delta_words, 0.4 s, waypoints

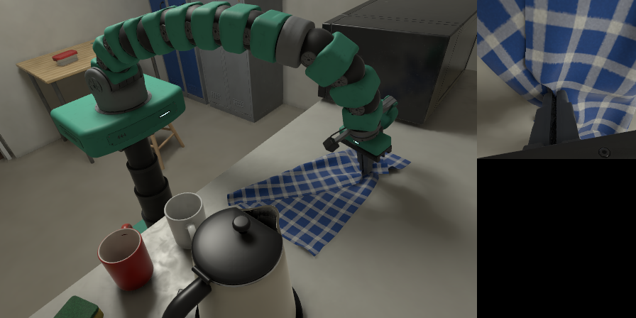R 273 515 601, 22 97 12, -52 2 86, 3. Camera 1438, -6 61 79, 100 10 0

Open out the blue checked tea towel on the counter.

R left 1 up 20 away 3 tipaway 0 close 3
